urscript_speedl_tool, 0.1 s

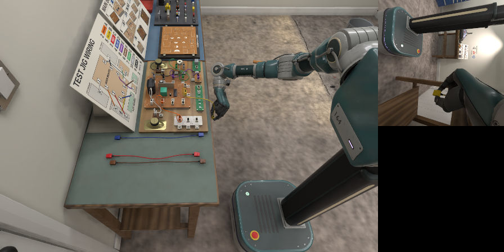R 135 884 672, -53 69 -50, 65 -5 -76, 3, tips 15 34 124, 16 59 125, 7 45 63, -10 43 56, -22 41 51. Base. Camera 1550, 1 82 57, 100 -1 0

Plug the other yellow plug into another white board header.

speedl(in_tool([-0.037, 0.028, -0.076, 0.07, -0.05, 0.03]), a=5)
rq_move(255)
set_thumb([0.000, 0.000, 0.000])
set_index([0.000, 0.000, 0.000])
set_middle([0.000, 0.000, 0.000])
set_ring([0.000, 0.000, 0.000])
set_little([0.000, 0.000, 0.000])
set_base([0.000, 0.000, 0.00])
